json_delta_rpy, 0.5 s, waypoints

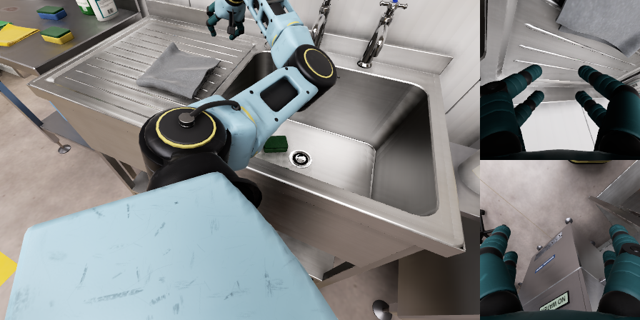R 418 -242 1033, 0 0 -100, 0 100 0, 112, tips 19 -66 131, 19 66 131, -19 66 131, -19 -66 131. L 281 783 1003, -7 59 -80, -95 20 24, 41, tips 18 29 131, 19 -29 131, -19 -29 131, -19 29 131. Camera 79 70 1301, 20 56 -80, 94 -34 0

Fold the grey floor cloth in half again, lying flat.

{"right": {"position": {"x": -0.1, "y": 0.1, "z": 0.2}, "rotation": {"roll": 0.1, "pitch": -0.1, "yaw": 0.0}, "thumb": {"thumb_x": 0.0, "thumb_y": 0.1, "thumb_z": 0.0}, "index": {"index_x": 0.0, "index_y": -0.1, "index_z": 0.1}, "middle": {"middle_x": 0.0, "middle_y": -0.1, "middle_z": 0.0}, "ring": {"ring_x": 0.0, "ring_y": 0.1, "ring_z": 0.0}}, "left": {"position": {"x": -20.0, "y": 1.2, "z": 4.7}, "rotation": {"roll": -17.2, "pitch": 22.0, "yaw": -55.2}, "index": {"index_x": 0.0, "index_y": -0.2, "index_z": 0.0}, "middle": {"middle_x": 0.0, "middle_y": -0.2, "middle_z": 0.0}, "ring": {"ring_x": 0.0, "ring_y": -0.3, "ring_z": 0.0}}}
